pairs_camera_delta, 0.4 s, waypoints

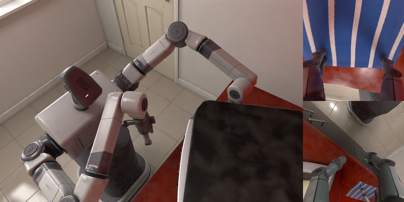R -10 149 926, 19 60 78, -8 -78 62, 34, tips 0 -27 146, 12 25 147, -12 25 147. L 382 98 1083, 9 62 78, -48 72 -51, 126, tips 0 75 145, 12 -75 146, -12 -74 146. Camera 1868, -9 -62 -78

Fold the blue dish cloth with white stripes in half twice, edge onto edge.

R: position x=-1 y=+0 z=+0 thumb thumb_x=+0 thumb_y=+0 thumb_z=+0 index index_x=+0 index_y=+0 index_z=+0 middle middle_x=+0 middle_y=+0 middle_z=+0 | L: position x=-57 y=+10 z=+3 rotation rx=+0.4 ry=+3.4 rz=+4.8 thumb thumb_x=+0 thumb_y=+0 thumb_z=+0 index index_x=+0 index_y=+2 index_z=+0 middle middle_x=+0 middle_y=+0 middle_z=+0
